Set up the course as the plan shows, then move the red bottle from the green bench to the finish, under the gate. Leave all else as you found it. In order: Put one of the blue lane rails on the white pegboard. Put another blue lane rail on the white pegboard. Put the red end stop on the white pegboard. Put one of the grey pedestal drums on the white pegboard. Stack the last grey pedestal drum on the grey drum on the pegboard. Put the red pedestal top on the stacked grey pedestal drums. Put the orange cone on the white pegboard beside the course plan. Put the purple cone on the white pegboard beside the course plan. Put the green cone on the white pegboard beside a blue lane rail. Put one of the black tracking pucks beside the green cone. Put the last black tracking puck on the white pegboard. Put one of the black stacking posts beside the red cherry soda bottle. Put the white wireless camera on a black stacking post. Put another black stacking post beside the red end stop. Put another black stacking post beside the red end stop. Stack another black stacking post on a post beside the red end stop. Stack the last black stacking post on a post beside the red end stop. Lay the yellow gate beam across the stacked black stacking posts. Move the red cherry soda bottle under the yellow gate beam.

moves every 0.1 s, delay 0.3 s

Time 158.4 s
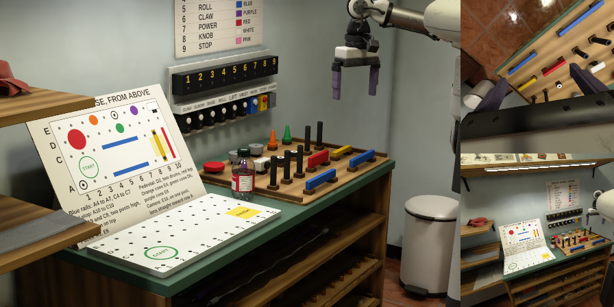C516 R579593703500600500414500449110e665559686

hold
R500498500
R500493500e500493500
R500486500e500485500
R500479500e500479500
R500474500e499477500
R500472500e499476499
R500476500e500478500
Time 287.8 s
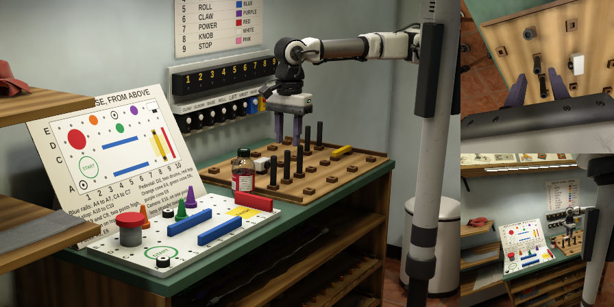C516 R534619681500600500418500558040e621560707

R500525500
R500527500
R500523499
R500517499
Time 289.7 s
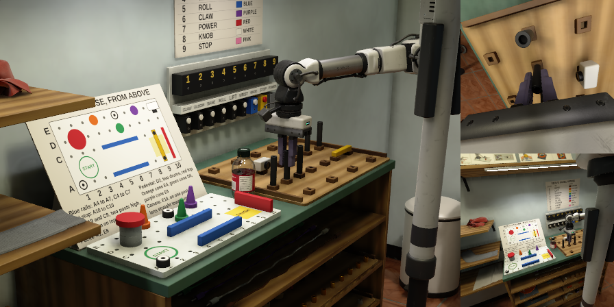C516 R534633681500600500418500558015e621566707

R453483508500513500500e454490500
R448492508500517500500e450497498
R445495505500518500500e448499495
R445498500501518500500e448500492
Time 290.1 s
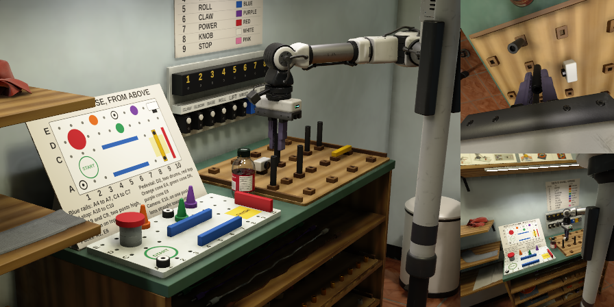C516 R525622682500600500422500563015e615562707

R448498488501519500500
R454499475501519501500
R466498461501519501500
R477498453501519501500
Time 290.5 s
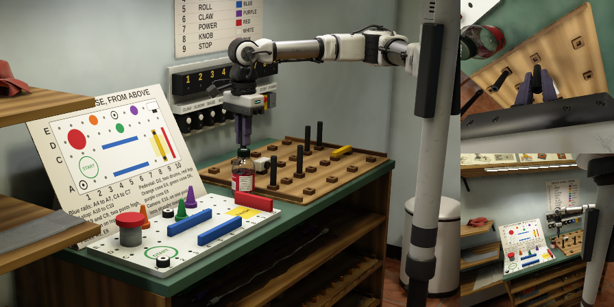C516 R503620683501600500441501581015e593561705

R485498447500519500500
R490501446500518500500
R492508448500514500500
R494517455500510500500
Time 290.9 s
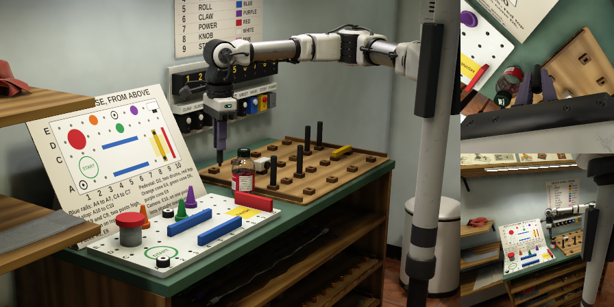C516 R490619666500600501465499594015e576560699

R496523471499505500500
R499524487499502500500
R500516497
hold
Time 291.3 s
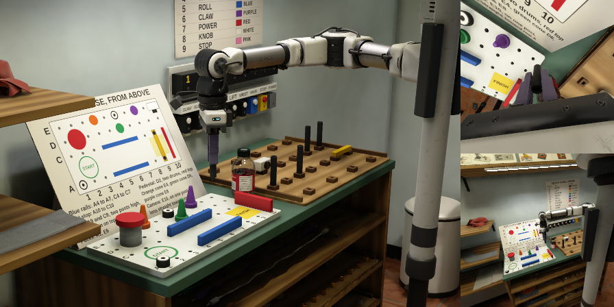C516 R487623646500600501482499598015e566561694

hold
hold
R500501501
R499503502
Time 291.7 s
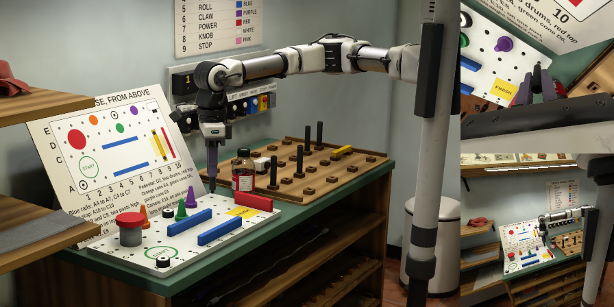C516 R487629645500600500483500599015e564564693

R498505503
R498506502
R499506501
R500505500
R500505500
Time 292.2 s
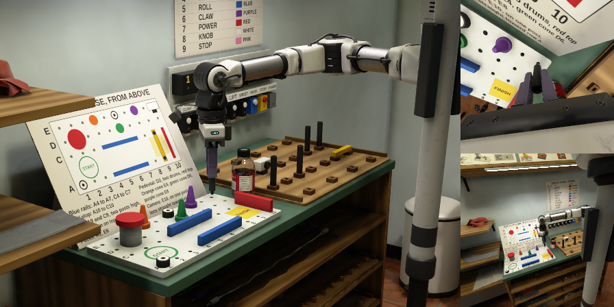C516 R486630646500600500483500599015e564565693

R500506500
R500507500
R500505500
R500503500
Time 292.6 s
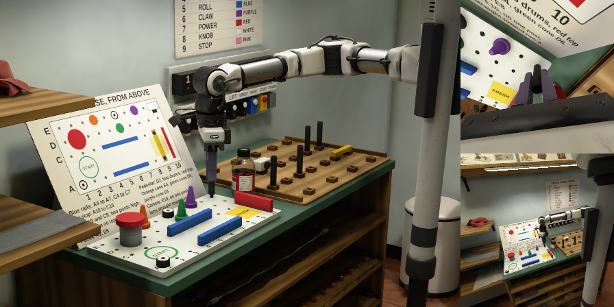C516 R486632646500600500483500599015e564566692

hold
hold
R500501500500500500540
R500501500500500500540
R500501500500500500540
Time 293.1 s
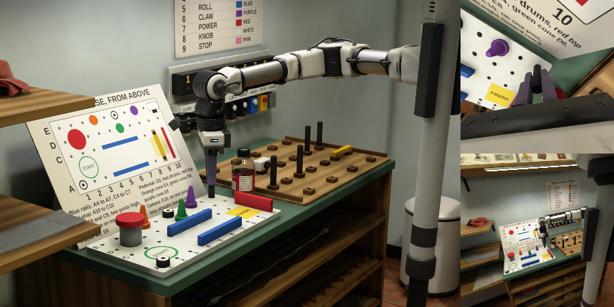C516 R486634646500600500483500599015e564567692

R500501500500500500540
R500500500500500500540
R500499500500500500532
hold
hold
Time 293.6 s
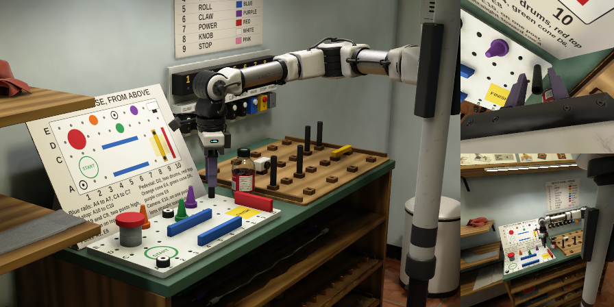C516 R486634646500600500483500599045e564567692

hold
hold
R500495500
R500480500
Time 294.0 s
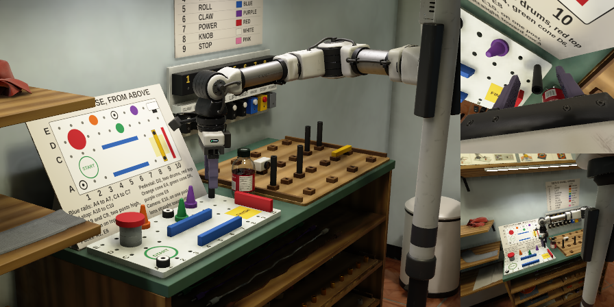C516 R486634646500600500483500599070e564567692

R500465504500501500500e502487502
R502456513500502500500
R506458524500506500500
R509467536500512500500
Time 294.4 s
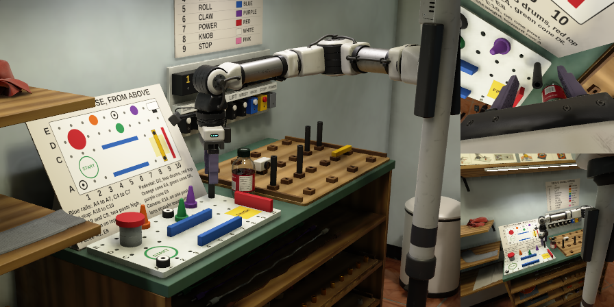C516 R486629646500600500483500599070e564565693

R512478545500516499500
R513486549500518499500
R516492549500519500500
R521496548500519500500
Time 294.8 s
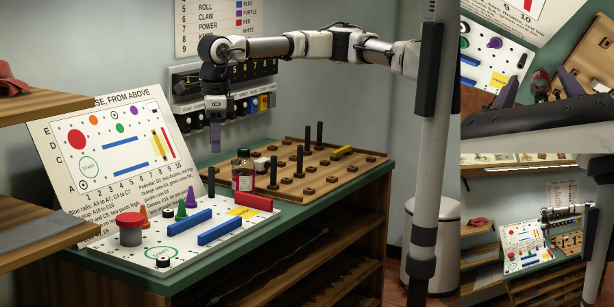C516 R489614657500600500495500600070e570558696

R526500546500519500500
R529506543500519500500
R532511539501519500500
R535515536501519500500
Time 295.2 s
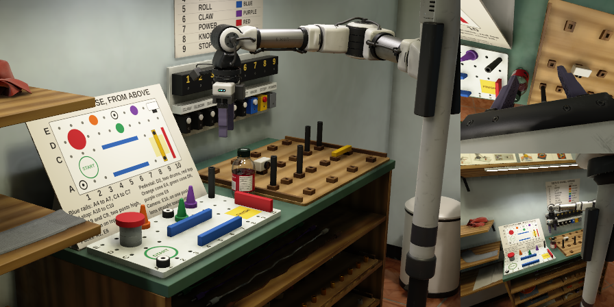C516 R496610677500600500521500598070e582556702

R536520533500518500500
R533527529500515500500e535516505
R527531523500510499500
R515531513500505499500
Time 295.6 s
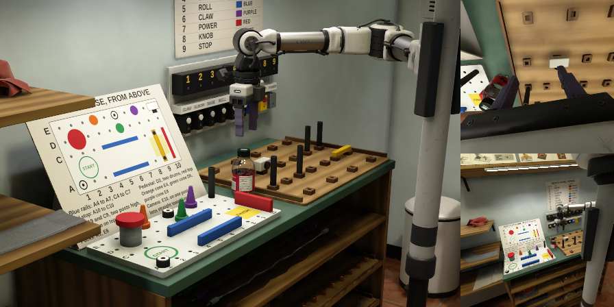C516 R509615693500600500547500588070e598557706

R506524505
R501513501
hold
R500500500
